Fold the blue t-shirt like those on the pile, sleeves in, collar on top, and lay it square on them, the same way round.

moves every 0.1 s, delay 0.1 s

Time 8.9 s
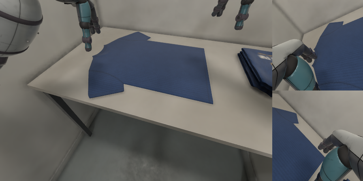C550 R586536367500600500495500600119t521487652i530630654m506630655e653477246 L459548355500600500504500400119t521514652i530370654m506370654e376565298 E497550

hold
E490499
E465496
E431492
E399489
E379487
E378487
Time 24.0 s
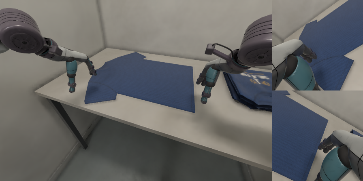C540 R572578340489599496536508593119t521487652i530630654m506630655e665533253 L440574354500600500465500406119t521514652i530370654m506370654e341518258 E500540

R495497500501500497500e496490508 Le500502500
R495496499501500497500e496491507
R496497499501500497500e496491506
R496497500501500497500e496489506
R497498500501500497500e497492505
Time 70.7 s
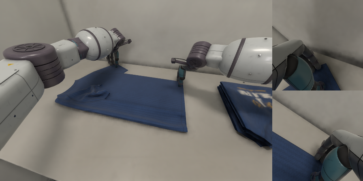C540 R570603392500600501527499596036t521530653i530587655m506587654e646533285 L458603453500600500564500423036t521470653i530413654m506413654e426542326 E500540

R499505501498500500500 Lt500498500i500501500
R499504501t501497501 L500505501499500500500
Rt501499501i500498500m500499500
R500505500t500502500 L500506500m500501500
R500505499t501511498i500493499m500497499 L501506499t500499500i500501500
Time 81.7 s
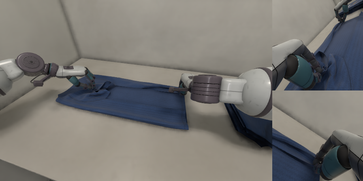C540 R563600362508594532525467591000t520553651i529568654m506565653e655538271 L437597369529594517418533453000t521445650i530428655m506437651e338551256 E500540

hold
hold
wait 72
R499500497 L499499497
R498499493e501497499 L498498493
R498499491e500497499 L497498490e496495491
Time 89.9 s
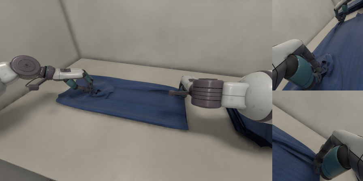C540 R561601357508594532525467591000t521554651i529565653m506565653e656538270 L435597364529594517418534454000t521445650i530428655m506437651e336550251 E500540

L498499495
hold
Rt503517493
hold
hold
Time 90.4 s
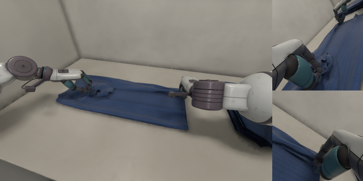C540 R561600356508594532525467591000t521554651i529566654m506565653e656539270 L435597362529594517418534454000t521445650i530428655m506437651e335549249 E500540

R499499497t503515494i500488495m500496498 L497500498t503487495i500515494m500501500
R498499495t502506498i501494498m499500500 L495500496500499500500t502497499i500509497m500497501
R498500495t501492501i501505500m500507501 L496500496t501510502i500499499m500490502
R498500495t500492502i501504501m500505502 L497500497t500511503i499500500m500492503
R499500495t500487503i500507501m500509502 L498499498t500515503i500496500m500491502
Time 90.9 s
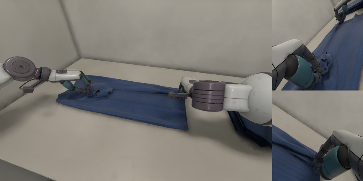C540 R560600354508594532525467591000t521553651i530567654m506566653e656539270 L433597360529594517418534453000t521447650i530429654m506434652e335549247 E500540

R499499495t500493502i500504501m500504501 L498499498t500508502i500497501m500496501
R499499495t500494500i500505500m500505500 L498499497t500507500i500495500m500494500
R498499494t500494500i500507500m500506500 L497499497t500507500i500493500m500493500
R498498492t500491500i500510500m500509500e500496500 L495497495t500508500i500492500m500492500
R498496490 L494495493i500494500
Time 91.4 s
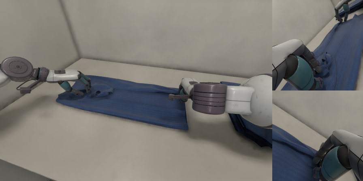C540 R560600351508594532525467591014t521541653i530575654m506576655e656539270 L432596359529594517418534453018t521461653i530423654m506422654e334549245 E500540

R497495488 L492494492
R497493489 L492492493
R498488495497497500500 L496489496498496502500e498491495
R500482502494495500500 L500485500496492504500
R502478505493493501500 L502480502495491505500
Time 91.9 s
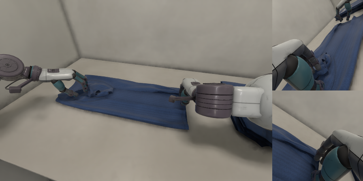C540 R559596346508595531523468592029t521533653i530583655m506583655e657536268 L429592356528595517419532451030t521467653i530417654m506417654e333546241 E500540

R502477506493493501500e506485488 L502481501495491505500
R502477505493493501500 L502480501496490506500
R501477505493493501500 L502480502496490506500
R502479505493493501500 L502482502495490506500
R501477506493492502500 L502482503495490505500
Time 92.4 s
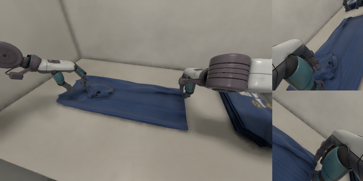C540 R559586349504598519512480597029t521533653i530583655m506583655e659531264 L429584357516598513426520436030t521467653i530417654m506417654e333542244 E500540

R501478505493492502500 L503483502496491505500
R500478504494493501500 L503483502496491505500
R500486503496496501500 L502489501497494504500
hold
L500500500
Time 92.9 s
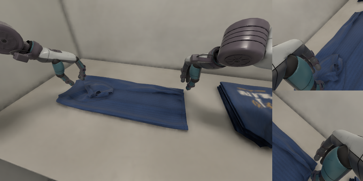C540 R559575351500600509500491600029t521533653i530583655m506583655e660527262 L430575357506600507436509424030t521467653i530417654m506417654e335539250 E500540

hold
hold
hold
R500500500500499500500t500498500i500502500m500502500 L502500500t500503500i500496500m500497500
R500500501500498500500t500494500i500505500m500506500e500496498 L504501499500499500500t500507500i500493500m500493500
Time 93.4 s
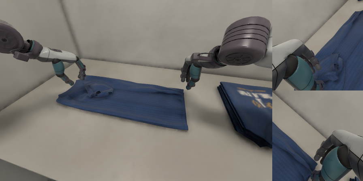C540 R559575351500600509500491600029t521533653i530583655m506583655e660527261 L430575357506600507436509424030t521467653i530417654m506417654e335539250 E500540

R500501502500496500500t500491500i500509500m500509500 L506501498500498500500t500510500i500490500m500490500
R500502503500494500500t500489500i500511500m500511500 L508501497500496500500t500511500i500489500m500489500
R501502504500492500500t500488500i500511500m500511500 L512500496500495500500t500512500i500489500m500489500
R502503505499491499500t501488500i500511500m500511500 L515501494500494500500t500511500i500490500m500490500
R502504506499489500500t501491500i500508500m500508500 L518501493500493500500i500493500m500493500
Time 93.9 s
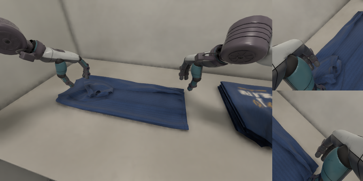C540 R559575352500600508490492599056t521520654i530597655m506597655e661526260 L434575356505600507441509420059t521482653i530402654m506402654e336539251 E500540

R501504507499488500500 L519502493499491500500
R501504508500487500500 L522503493499490500500
R500504508500485500500t500499500 L525503493500490500500
R501505508499484500500 L527503493500489500500e510496520
R501506508499483500500 L529502491499488500500e512495524
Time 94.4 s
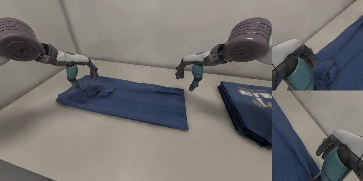C540 R560578355499600507467493594069t522513654i530603655m506603655e662528258 L446576352505600507455508411070t521487653i530397654m506397654e338539257 E500540

R501506509499483500500 L531502490499488500500e514495527
R501507510499483500500 L532504489499487500500
R500505511500483500500 L533502490500486500500
R500507510499482500500 L534505489499486501500
R500506510499482499500 L536504489499486501500e530496543
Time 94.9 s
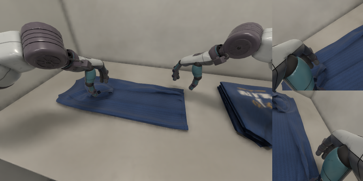C540 R560582360498600505439495579070t522513653i530603655m506603655e661530260 L462578347504600507478507403070t521487653i530397654m506397654e346538271 E500540

R501506510499482499500e494501511 L538504489499485500500e534494545
R500507509499483500500e494501512 L539504488499484500500e538494546
R500505509499484500500 L538504488499484501500e544495547
R500505509499484500500 L538503488499484501500e548495546
R500506508499485499500 L537505487498484501500e551497544
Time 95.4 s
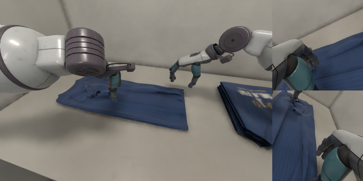C540 R560584365499600503418497557070t522513653i530603655m506603655e658531266 L481580341502600506506506400070t521487653i530397654m506397654e364536294 E500540

R501506508499486499500 L538505487498484501500e553491541
R501504507499487499500 L538505487499484501500e556477537
R501503506499488500500 L539505487499484501500e558465532
R501504505499490500500 L538505487499484501500e559459526
R500501505500492500500e496497506 L537502488499485500500e559457520
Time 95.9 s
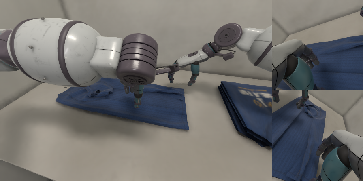C540 R560586368499600501406499535070t522513653i530603655m506603655e654533272 L500582334501600504534504406070t521487653i530397654m506397654e392527313 E500540

R500503503500493499500e495502508 L535502488498485500500e558460515
R501503502499495499500 L534503488498485500500e558461510
R500498504500497500500 L534500491499485500500e558457504
L533503489499486500500e556466502
L533502489499487500500e554472500
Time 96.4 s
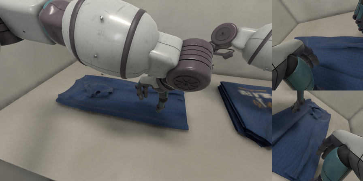C540 R560587370499600500403499526070t522513653i530603655m506603655e652533276 L518584328500600503559502419070t521487653i530397654m506397654e422505320 E500540

L531502490499487500500e550476498
L528504491499488500500e544489499
R500501500 L526504492499489500500e538499501
L525503493499490500500e535496499
L524502493499490500500e533495498
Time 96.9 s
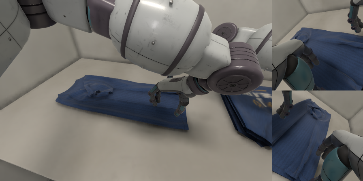C540 R560587370499600500403499526070t522513653i530603655m506603655e652534276 L534585323500600501575501434070t521487653i530397654m506397654e446497320 E500540

L522501493499491500500e529500499
L520501493499492500500e523506501
L516503494500493500500e517515504
L514503496500495499500e512519505
L511501497500496500500e509518505
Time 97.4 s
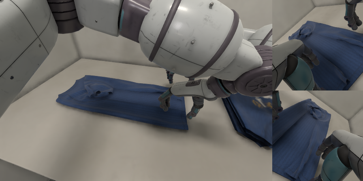C540 R560587370499600500403499526070t522513653i530603655m506603655e652534276 L544587320499600500584501446070t521487653i530397654m506397654e460499320 E500540

L508500498499497500500
L504500499
hold
hold
hold
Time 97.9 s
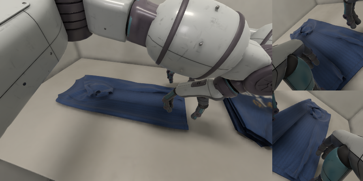C540 R560587370499600500404499526070t522513653i530603655m506603655e652534276 L547586319500600499586500449070t521487653i530397654m506397654e464504321 E500540

R500502500 L500502500
R500505500 L500505500
R499510500 L499511501501499500500
R499515501 L499515501
R498517501 L499517501e499520506
R497517500 L499516501e498529508
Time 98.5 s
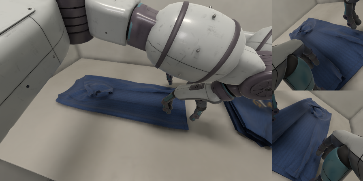C540 R560591370499600500404499526070t522513653i530603655m506603655e652536276 L546590319500600500586500450070t521487653i530397654m506397654e464506322 E500540

R496516500 L499516501e500525506
R497514500 L499515501501500501500e501515504
R499511499 L499512501e502508501
R500507500 L500507501
L500504500
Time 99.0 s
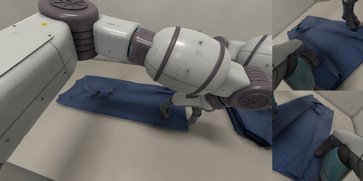C540 R559599371499600500403499526070t522513653i530603655m506603655e651538277 L546599320499600501586501450070t521487653i530397654m506397654e464517324 E500540

hold
hold
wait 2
R500501500
R500502500 L500502500
R500503500 L499503500
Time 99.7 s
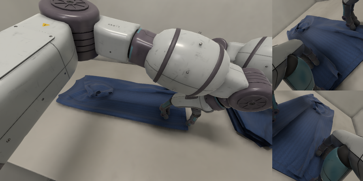C540 R559600371499600500404499526070t522513653i530603655m506603655e651539277 L546600320499600501586502450070t521487653i530397654m506397654e464517325 E500540

R500504500 L500503500
R500504500 L500503500
R500504500 L500504500
R500504500 L500504500
R500504500 L500503500
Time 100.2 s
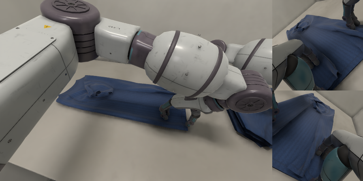C540 R559602371499600500404499526070t522513653i530603655m506603655e651540277 L546601320499600501586501450070t521487653i530397654m506397654e464518325 E500540

R500504500 L500503500
R500505500 L500503500
L500504500t501500500
Rm500501500 L500504500
R500504500 L500504501
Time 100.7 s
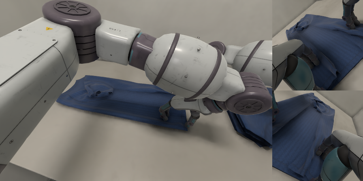C540 R559603371499600500404499526069t522513653i530603655m506603655e651540277 L546603320499600501586501450070t521487653i530397654m506397654e464519325 E500540

Lt500501500
R500504500m500501500
Ri499501500
R500505500 Lt501501500
hold
Rt500500499m500501500 Lm500500501
hold
Ri500502500
Lt501501501i500500501
R500504501499500500500i501502500m501501500
Lm500499500
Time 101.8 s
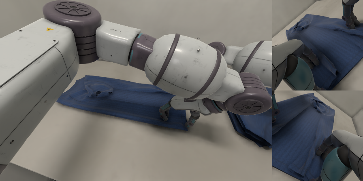C540 R559603371499600501404498526070t521513652i529603655m506603654e652541277 L546603320499600501586502450070t521487653i530397655m506397655e465519325 E500540

R500505501500500500500t500503501i500498500m500498501 Lt500498500i500502500m500502500
R499505500t500506500i500497500m500499500 L499503501t500494499i500503499
R498504500t501514500i500492500m500496500 L498503501t501485499i500508499m500505499
R498504501t501522498i500486499m500493499 L498504502t502476497i500514498m500509498
R498505501t502524496i500483498m500491499 L498503502t502476496i500516498m500511498
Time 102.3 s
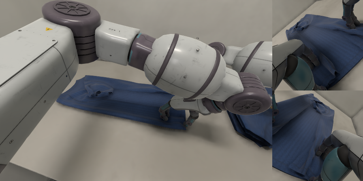C540 R558603371498600501404498526059t522521653i530600655m506601654e652541277 L545603320499600501586502450057t522479653i530402654m506400654e464519325 E500540

R499505501t501519497i500485498m500490499 L498503502t501483497i500514498m500510499
R499504501i500489498m500492499 L498503501i500510499m500508500
R499504501t499501501i500494500m500495500 L498503501t499501501i500504500m500506501
R498504501t499497502i500497501m500497501 L498502502i500501501m500503501
Rt499494502i500500501m500498501 L498503502t499508502i500497501m500499501
